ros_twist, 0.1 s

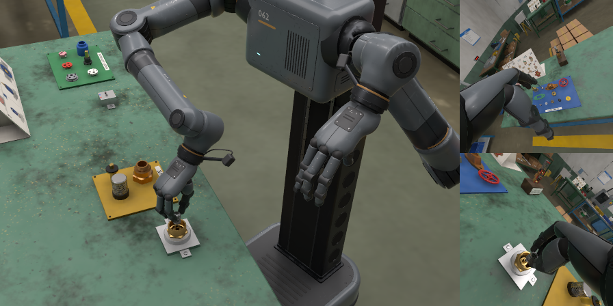R 497 30 90, 0 0 -100, 100 0 0, 10, tips 16 32 123, 25 60 125, 6 57 124, -14 42 56. L 452 405 430, 0 0 -100, -100 0 0, 96, tips 17 13 122, 29 -106 123, 6 -107 125, -18 -107 121. Base. Camera 1121 857 1106, -54 -56 -63, -73 68 2

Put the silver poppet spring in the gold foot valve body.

right_twist: {linear: {x: 0.005, y: -0.006, z: -0.021}, angular: {x: 0.00, y: 0.00, z: 0.00}}
right_gripper: {position: 0.000}
right_thumb: {thumb_x: 0.000, thumb_y: 0.000, thumb_z: 0.000}
right_index: {index_x: 0.000, index_y: 0.000, index_z: 0.000}
right_middle: {middle_x: 0.000, middle_y: 0.000, middle_z: 0.000}
right_ring: {ring_x: 0.000, ring_y: 0.000, ring_z: 0.000}
left_twist: {linear: {x: 0.000, y: 0.000, z: 0.000}, angular: {x: 0.00, y: 0.00, z: 0.00}}
left_gripper: {position: 0.096}
left_thumb: {thumb_x: 0.000, thumb_y: 0.000, thumb_z: 0.000}
left_index: {index_x: 0.000, index_y: 0.000, index_z: 0.000}
left_middle: {middle_x: 0.000, middle_y: 0.000, middle_z: 0.000}
left_ring: {ring_x: 0.000, ring_y: 0.000, ring_z: 0.000}
cmd_vel: {linear: {x: 0.000, y: 0.000}, angular: {z: 0.00}}
